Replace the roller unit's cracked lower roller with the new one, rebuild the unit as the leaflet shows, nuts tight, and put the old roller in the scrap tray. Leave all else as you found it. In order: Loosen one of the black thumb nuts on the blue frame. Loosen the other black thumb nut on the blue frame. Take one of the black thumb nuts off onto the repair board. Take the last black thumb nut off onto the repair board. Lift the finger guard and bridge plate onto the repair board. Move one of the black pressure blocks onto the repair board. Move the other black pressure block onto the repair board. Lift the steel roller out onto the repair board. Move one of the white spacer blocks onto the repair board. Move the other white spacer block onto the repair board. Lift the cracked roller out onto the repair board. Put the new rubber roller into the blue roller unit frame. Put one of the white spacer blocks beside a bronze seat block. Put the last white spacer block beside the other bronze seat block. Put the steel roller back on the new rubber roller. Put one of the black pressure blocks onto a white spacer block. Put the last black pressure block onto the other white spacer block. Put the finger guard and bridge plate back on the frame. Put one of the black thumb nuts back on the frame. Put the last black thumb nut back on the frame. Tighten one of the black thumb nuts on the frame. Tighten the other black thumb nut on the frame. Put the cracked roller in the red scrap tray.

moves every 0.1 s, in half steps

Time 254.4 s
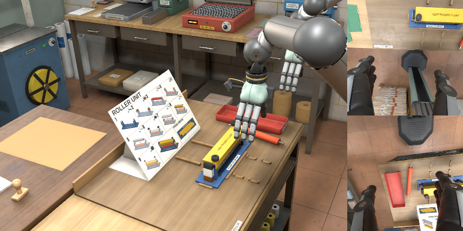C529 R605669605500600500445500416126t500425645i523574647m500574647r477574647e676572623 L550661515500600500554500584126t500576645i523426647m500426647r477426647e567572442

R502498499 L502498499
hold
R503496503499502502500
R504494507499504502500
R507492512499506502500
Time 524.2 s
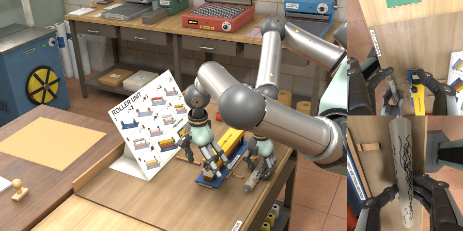C529 R565735554500600500586500449025t500479644i523521646m500521646r477521646e585619611 L508692512500600500427500569050t500534644i523400632m500467646r477398629e530605442

R504488501e505486497
R504472501
R502446499
R502416499
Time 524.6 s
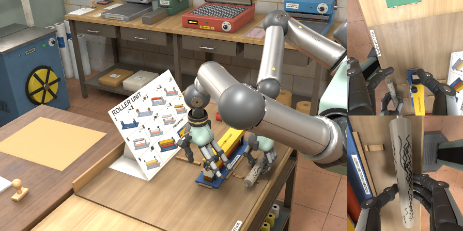C529 R565728554500600500586500449025t500479644i523521646m500521646r477521646e587614611 L508692512500600500427500569050t500534644i523400632m500467646r477398629e530605442

R503398503
R504392507
R508400525500508500500e560446523
R514414554500522500500e573456543
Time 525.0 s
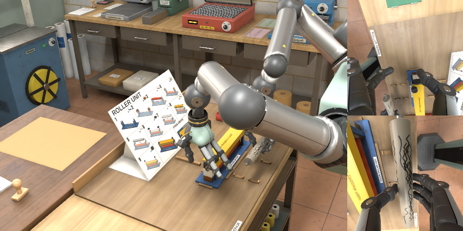C529 R566706558500600500584500445024t500479644i523521646m500521646r477521646e599602615 L508692511500600500427500569050t500534644i523400632m500467646r477398629e530605442

R521442581500534500500e575478560
R525470596500542500500e570500569
R527488603500546500500m500481493e568512569
R528494601500546500500e571516567
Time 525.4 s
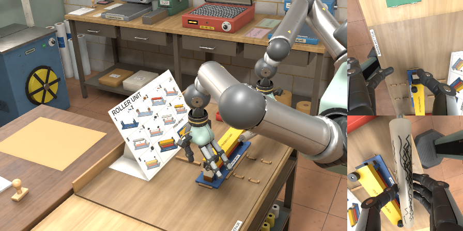C529 R571701579500600500562500422024t500479644i523521646m500521646r477521646e615600630 L508692512500600500427500569050t500534644i523400632m500467646r477398629e530605442

R528496599500546500500e573518560
R530496602502544501500e574520554
R529496604502544501500e575522550
R527494603500544500500e572524541
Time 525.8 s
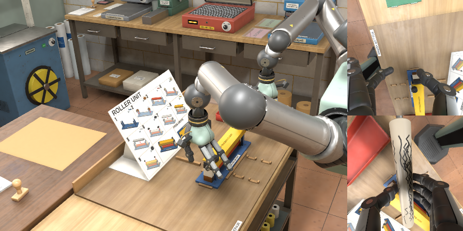C529 R577701601499600500533500406024t500479644i523521646m500521646r477521646e632605642 L508692512500600500427500569050t500534644i523400632m500467646r477398629e530605442

R527494603500544500500e571526536
R528496601501544498500e566526531
R524498602502548499500e557528526
R513502601502552501500e544528521
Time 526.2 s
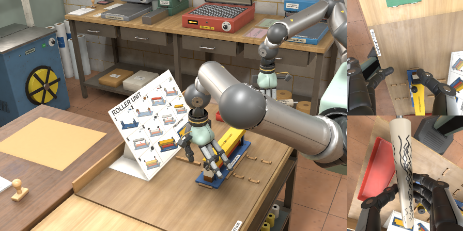C529 R582702623500600500498500400024t500479644i523521646m500521646r477521646e648611650 L508692512500600500427500569050t500534644i523400632m500467646r477398629e530606442

R499510601502552501500e524526517
R485518600502552501500e501524513
R474530592502552501500e483524510
R467544582502552501500e469524508
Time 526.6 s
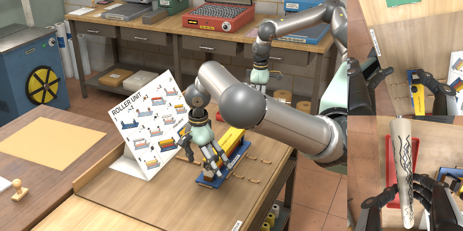C529 R579708645500600500460500408024t500479644i523521646m500521646r477521646e651617653 L508692512500600500427500569050t500534644i523400632m500467646r477398629e530605442

R473560559502538501500e464528509
R486574527502518501500e468534510
R496574505e475530508
R501558496e483530508
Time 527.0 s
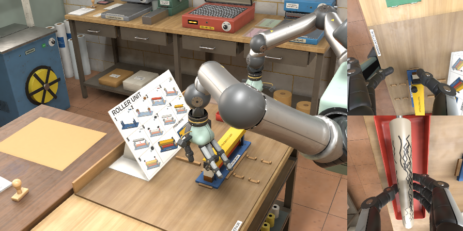C529 R576724651501600500448500415024t500479644i523521646m500521646r477521646e645624655 L508692512500600500427500569050t500534644i523400632m500467646r477398629e530605442

R499542496e489538511
R501538496
R501532498
R501520498
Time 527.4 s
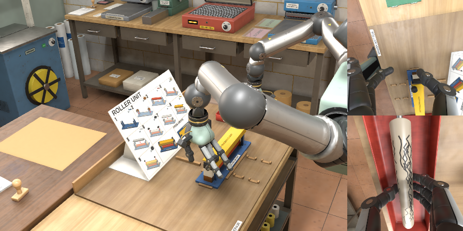C529 R576733651500600500448500414024t500479644i523521646m500521646r477521646e644631657 L508692512500600500427500569050t500534644i523400632m500467646r477398629e530605442

R501512496
R501510496
R501508496
R501502498
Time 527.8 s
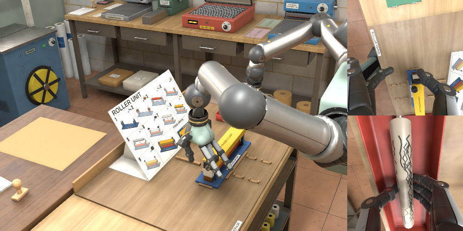C529 R576735651500600500449500414024t500479644i523521646m500521646r477521646e643632658 L508692512500600500427500569050t500534644i523400632m500467646r477398629e530605442

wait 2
R501494498
hold
R501496498
hold
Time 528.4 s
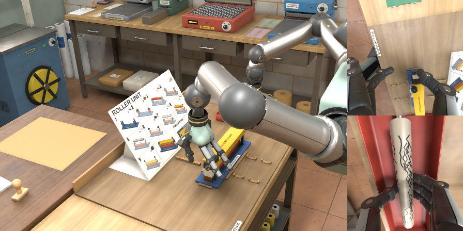C529 R576735651500600500449500414024t500479644i523521646m500521646r477521646e643632658 L508692512500600500427500569050t500534644i523400632m500467646r477398629e530605442

R502494499
hold
Rt500531484m500481492r500480492
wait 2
R501498498t500517494i500490497m500490497r500490497
R502500499t500501500i500500501m500500501r500500501
R502502499t500499500i500501500m500501500r500501500
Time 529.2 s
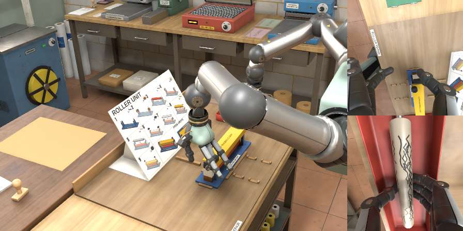C529 R576735651500600500449500414027t500478644i523522647m500522647r477522647e643632658 L508692512500600500427500569050t500534644i523400632m500467646r477398629e530605442

hold
R502502501t500500499i500501499m500501499r500501499
Ri500502500m500501500
Rt500497499i500505500m500505500r500505500
Rt500496499i500506500r500505500
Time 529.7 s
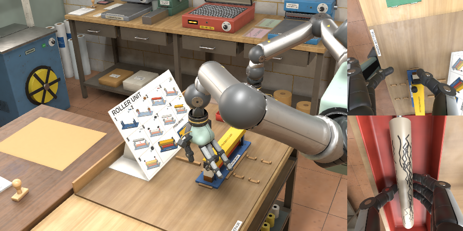C529 R576735651500600500449500414029t500476644i523523646m500523646r477523646e643633658 L508692512500600500427500569050t500534644i523400632m500467646r477398629e530605442

Rt500496500m500505500r500506500
Ri500505500
Ri500503501
hold
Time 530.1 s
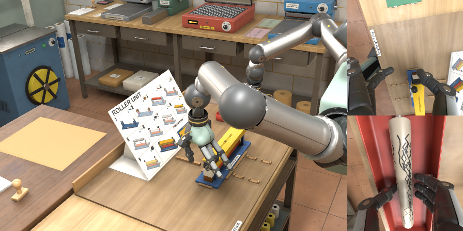C529 R576735651500600500449500414036t500474644i523528646m500528646r477529646e643633658 L508692512500600500427500569050t500534644i523400632m500467646r477398629e530605442

R502492499
R502476499t500498501i500501501m500499500r500499500
R502456499t500499501i500499500
R501442498t500499501i500498500
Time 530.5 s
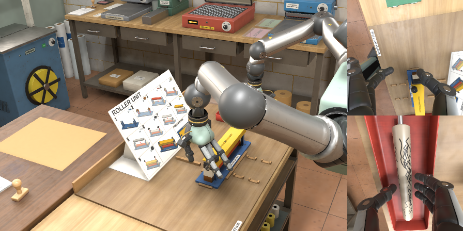C529 R576729651500600500449500414037t500472644i523529647m500527646r477528646e644631658 L508692512500600500427500569050t500534644i523400632m500467646r477398629e530605442

R503428497
R507414496m500500501e513462489
R517408490t500499501e522462489
R533410480e533456486
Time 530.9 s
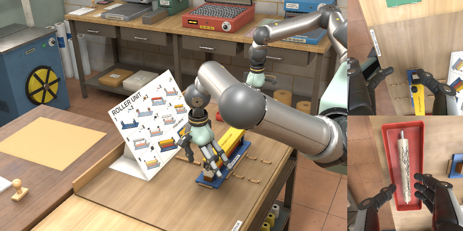C529 R578711650499600500449500414038t500471645i523528647m500527647r477528646e649624656 L508692512500600500427500569050t500534644i523400632m500467646r477398629e530605442

R547416472t500499500e545448481
R557420468e552448477
R552434469e545464481
R540450474
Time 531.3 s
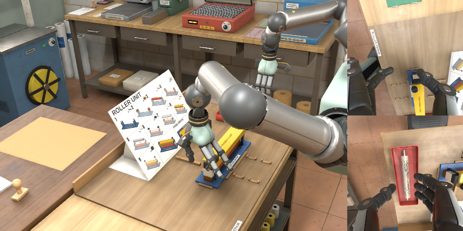C529 R589696643499600501449500414039t500471645i523528647m500527647r477528646e661614652 L508692512500600500427500569050t500534644i523400632m500467646r477398629e530605442

R525468484
hold
hold
hold
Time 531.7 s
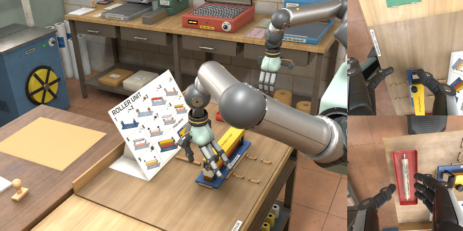C529 R591693642500600500449500414039t500471645i523528647m500527647r477528646e664614651 L508692512500600500427500569050t500534644i523400632m500467646r477398629e530605442

hold
hold
R503498497
R501498496
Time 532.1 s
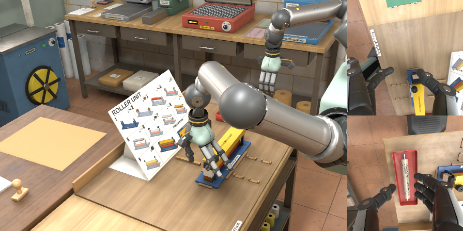C529 R591693642500600500449500414039t500471645i523528647m500527647r477528646e663614651 L508692512500600500427500569050t500534644i523400632m500467646r477398629e530605442

R501498496
hold
hold
hold
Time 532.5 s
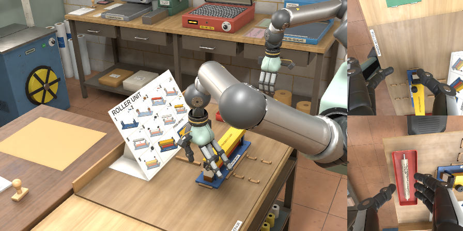C529 R591693641500600500449500414039t500471645i523528647m500527647r477528646e663614651 L508692512500600500427500569050t500534644i523400632m500467646r477398629e530605442

hold
hold
hold
hold
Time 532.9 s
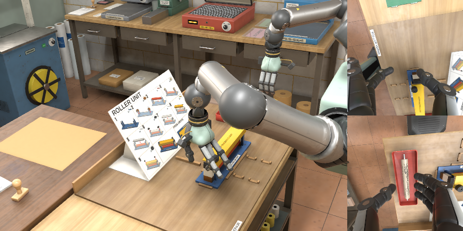C529 R591693642500600500449500414039t500471645i523528647m500527647r477528646e663614651 L508692512500600500427500569050t500534644i523400632m500467646r477398629e530605442

done
